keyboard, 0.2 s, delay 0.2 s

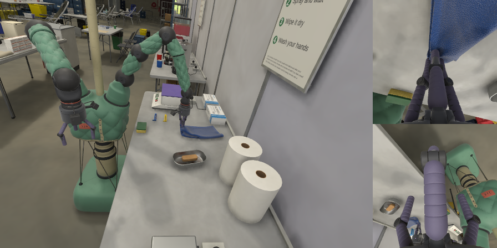R -373 498 614, 0 100 0, -100 0 -8, 102. L 67 693 1126, 1 100 0, 90 -1 -43, 10. Camera 759, 7 52 85, 99 -14 0

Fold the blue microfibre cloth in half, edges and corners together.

L> d6 r23 s11 x5
